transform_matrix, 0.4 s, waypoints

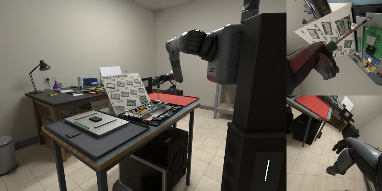R 470 -516 183, 0 0 -100, 84 54 0, 63, tips 16 7 123, 27 86 125, 6 86 125, -16 86 121. L 541 381 187, -86 48 -15, -50 -84 19, 0, tips 23 -35 95, 24 -40 69, 6 -38 65, -13 -37 59. Base. Camera -683 453 370, 98 1 -22, 1 -100 -1
right matrix: -0.545 0.839 0.000 0.470 0.839 0.545 0.001 -0.516 0.001 0.000 -1.000 0.183; gripper: 0.063; thumb: 0.016 0.007 0.123; index: 0.027 0.086 0.125; middle: 0.006 0.086 0.125; ring: -0.016 0.086 0.121
left matrix: 0.035 -0.504 -0.863 0.541 -0.236 -0.843 0.483 0.381 -0.971 0.187 -0.148 0.187; gripper: 0.000; thumb: 0.023 -0.035 0.095; index: 0.024 -0.040 0.069; middle: 0.006 -0.038 0.065; ring: -0.013 -0.037 0.059
base: 0.000 0.000 0.000

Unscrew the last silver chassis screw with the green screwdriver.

right matrix: -0.545 0.839 0.001 0.470 0.839 0.545 0.000 -0.516 0.000 0.001 -1.000 0.183; gripper: 0.062; thumb: 0.017 0.008 0.123; index: 0.027 0.085 0.125; middle: 0.006 0.087 0.125
left matrix: -0.041 -0.734 -0.678 0.555 -0.233 -0.653 0.721 0.396 -0.972 0.187 -0.144 0.187; thumb: 0.023 -0.036 0.094; index: 0.024 -0.041 0.066; middle: 0.006 -0.040 0.060; ring: -0.013 -0.038 0.058
